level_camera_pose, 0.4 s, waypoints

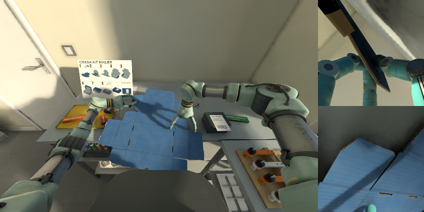R 143 525 413, -3 100 -8, -12 -8 -99, 142, tips 0 -82 147, 71 41 147, -71 41 147. L -163 479 580, 89 22 40, -28 96 9, 0, tips 0 10 144, 6 -4 142, -4 -4 142. Base. Head 0 42. Camera 1409, 0 67 74, 100 0 0
R536631353497600492488492401142t500500500i500500500m500500500 L459620395589522540472596509000t500500500i500500500m500500500 B500500500 E500500

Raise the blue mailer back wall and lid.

R536629362497600492488492401142i499500500 L458620397587522543471595508016t500481487i478513482m521514482
